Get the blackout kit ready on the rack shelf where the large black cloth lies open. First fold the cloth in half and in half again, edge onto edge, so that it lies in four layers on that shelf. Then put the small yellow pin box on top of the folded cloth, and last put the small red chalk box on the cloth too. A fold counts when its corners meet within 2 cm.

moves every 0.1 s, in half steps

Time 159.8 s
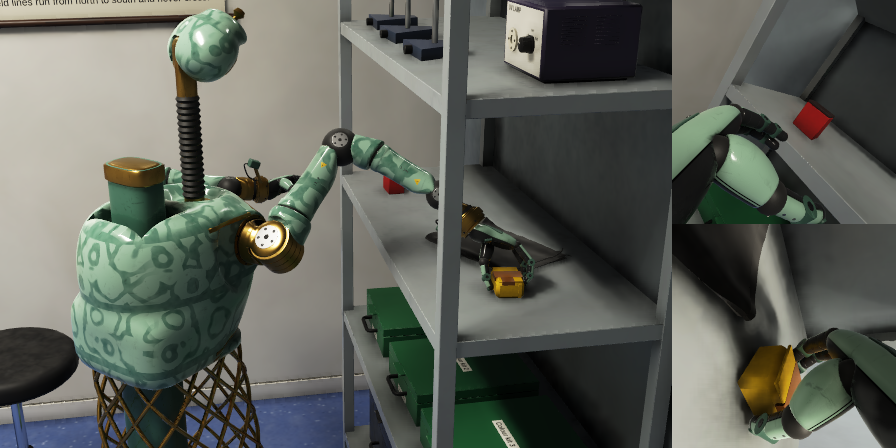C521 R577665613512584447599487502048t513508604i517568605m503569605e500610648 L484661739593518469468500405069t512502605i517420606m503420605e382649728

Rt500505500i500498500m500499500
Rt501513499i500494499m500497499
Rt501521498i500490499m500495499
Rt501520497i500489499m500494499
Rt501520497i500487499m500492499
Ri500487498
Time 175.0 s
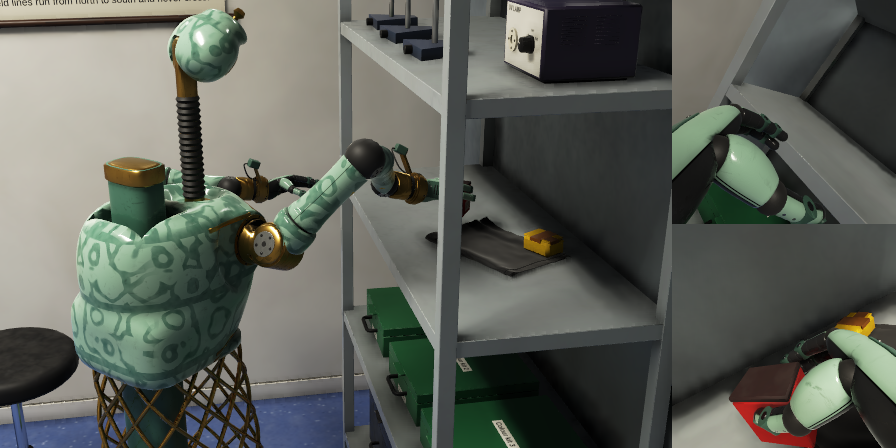C521 R564647690544537582588501452035t513515604i518562605m503563605e511608618 L484661739593518469468500405069t512502605i517420606m503420605e382649728

R540504417497522501500
R536510426500518500500
R531518439500514500500
R527522451498510499500
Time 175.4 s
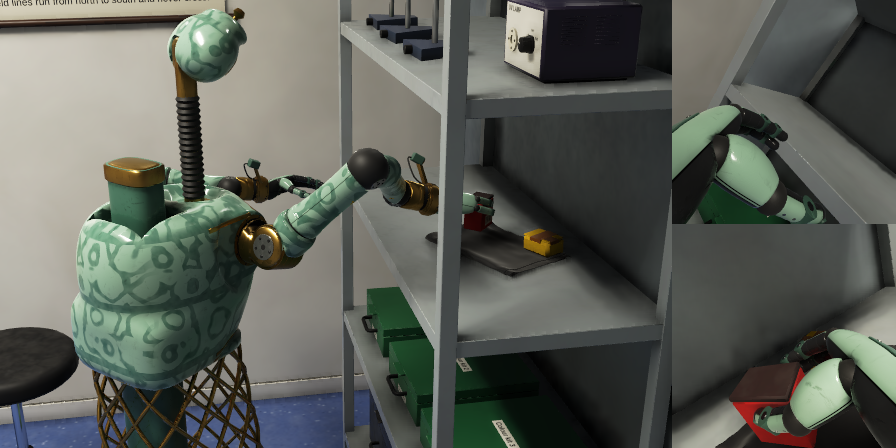C521 R573649674554537575581501441035t513515604i518562605m503563605e512610609 L484661739593518469468500405069t512502605i517420606m503420605e382649728

R522522459498508499500e510512492
R513522473e507510500
R504520486500502500500
R499516495
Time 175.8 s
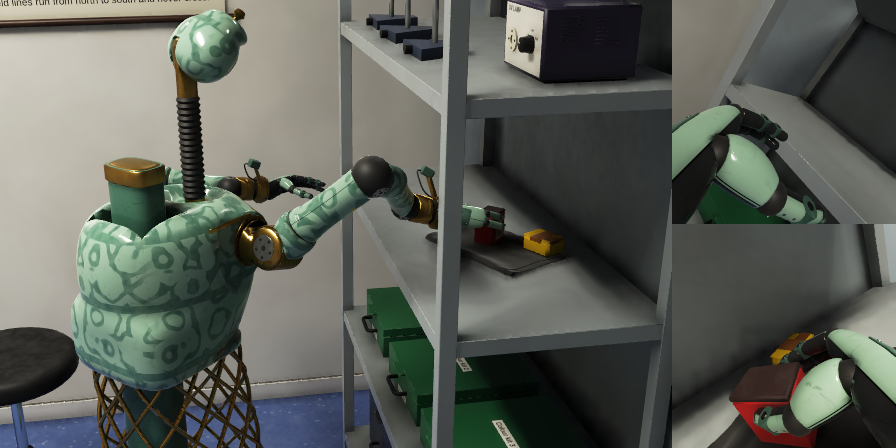C521 R577654668557537573579500439035t513515604i518562605m503563605e513613607 L485661739593518469468500405069t512502605i517420606m503420605e382649728

R497512498
hold
Rt502516497i499490498m501494499
Rt500506499i499496499m500498499
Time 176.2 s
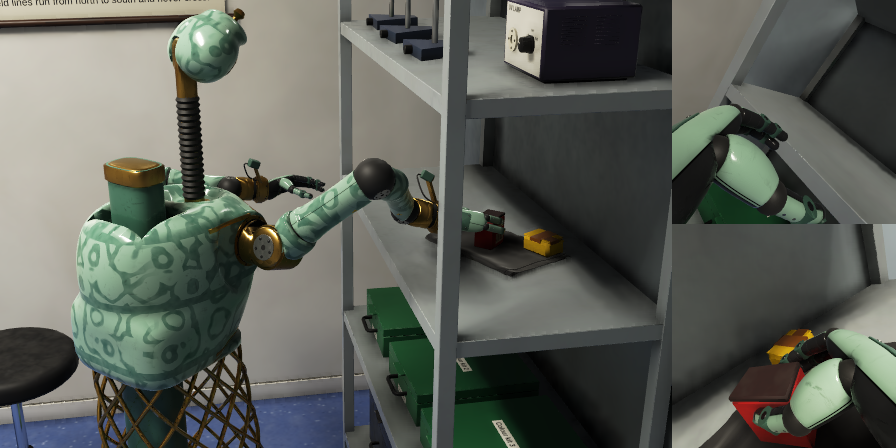C521 R577656668557537573579500438035t513515604i518562605m504563605e514613607 L484661739593518469468500405069t512502605i517420606m503420605e382649728

Rt500499500i500501500m500501500
Rt500498500i500502500m499502500
Rt500497500i501503500m500503500
Rt500497500i500504500m500504500
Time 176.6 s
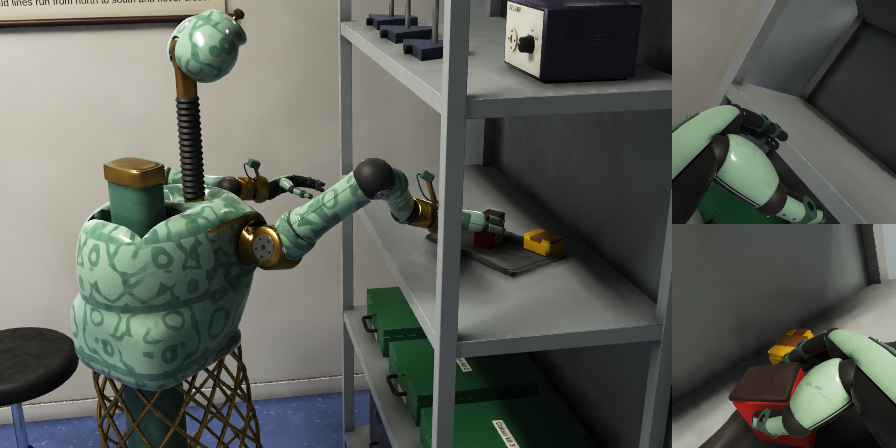C521 R576656668557538573579500438041t513512605i518565605m503565605e514613607 L484661739593518469468500405069t512502605i517420606m503420605e382649728

Rt500490500i500511500m500511500
hold
Rt500494500
hold
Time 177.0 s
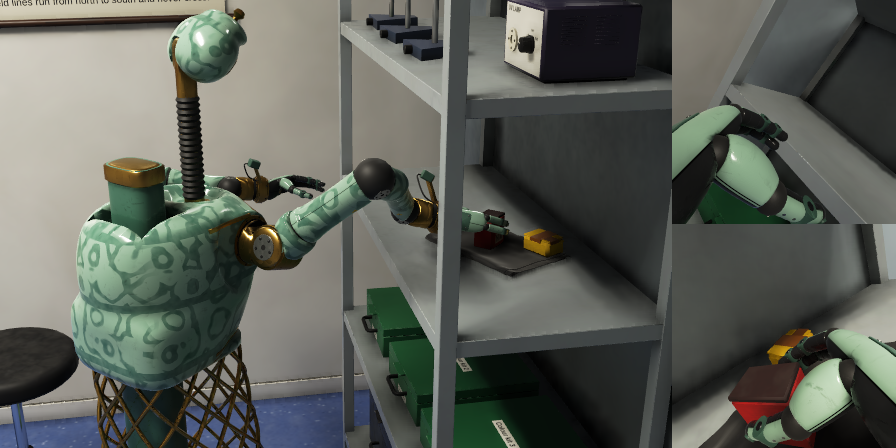C521 R576656668557538573579500438060t513503605i518575605m503576605e514613607 L484661739593518469468500405069t512502605i517420606m503420605e382649728

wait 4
R496498500
hold
R496498500
hold
hold
R483488481i500501500
R471476467e471470483
